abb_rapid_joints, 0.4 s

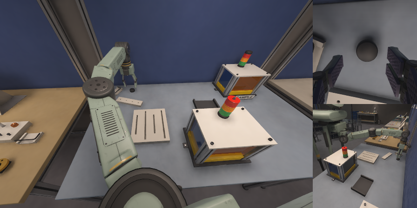R joints -21 103 96 42 77 96 -6, 912 -10 62, 0 -1 -100, -27 -96 1, 64. Torso joints 617. Base. Camera 234 -22 500, 69 -19 -70, -27 -96 0
MoveAbsJ [-20.8,102.9,95.6,42.4,76.8,95.5,-6.3], vmax, fine, tool0;
g_MoveTo 63.8;
Set_torso [617.5];
Set_base [0.0,0.0,0.0];

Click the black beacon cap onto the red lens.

MoveAbsJ [-19.1,102.0,96.4,39.3,77.3,95.6,-5.1], vmax, fine, tool0;
Set_base [-0.1,-0.1,0.0];
